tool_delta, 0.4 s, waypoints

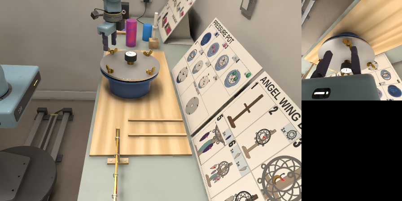R -116 383 866, 0 100 0, 36 0 93, 51. Base. Camera 549, 5 60 79, 100 -8 0

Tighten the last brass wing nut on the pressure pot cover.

R500501502500500500479 B500500500
